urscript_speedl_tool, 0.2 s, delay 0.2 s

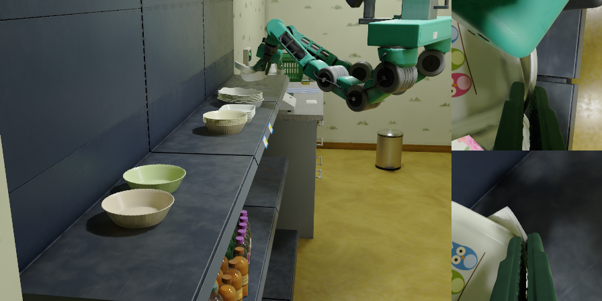R 136 356 2660, -62 70 36, 61 14 78, 5. L 176 362 2539, -18 89 43, 90 32 -29, 8. Base. Camera 1694, 0 28 96, 100 2 0

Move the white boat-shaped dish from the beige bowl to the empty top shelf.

speedl(in_tool([0.000, 0.000, 0.000, 0.00, 0.00, 0.00]), a=5) # right
rq_move(255) # right
speedl(in_tool([0.000, 0.000, 0.000, 0.00, 0.00, 0.00]), a=5) # left
rq_move(255) # left
set_base([0.092, -0.185, -0.08])
